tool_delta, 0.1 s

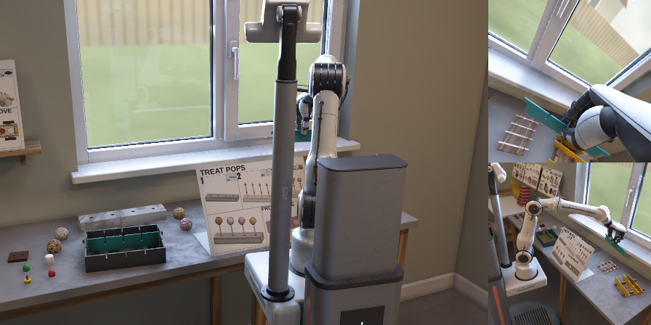R 241 503 1999, -1 100 10, -16 -10 98, 0, tips 22 56 176, 34 74 178, 9 75 178, -15 61 79, -31 60 72. Base. Camera 832, 0 30 95, 100 -2 0

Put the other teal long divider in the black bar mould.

R545477482501501498500t502516494i498492497m499492496r500500500l501500500 B500500500
